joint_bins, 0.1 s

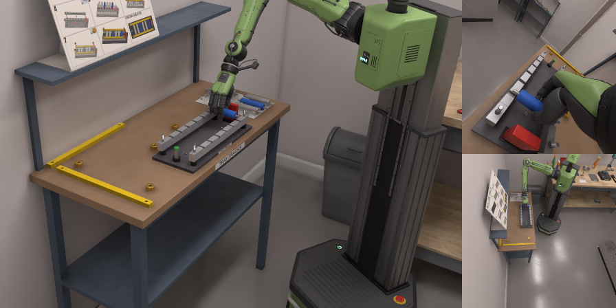R joints -48 116 108 2 90, 450 -356 76, 1 -2 -100, 85 53 0, 23, tips 15 27 124, 21 65 125, 4 65 125, -12 64 122. Torso joints 740. Base. Camera 1428 1275 964, -46 -74 -49, -86 51 5

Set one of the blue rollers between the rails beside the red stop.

128 128 128 128 128 21 128 128 128 128 128 128 128 128 128 128 128 128 122 128 128 128
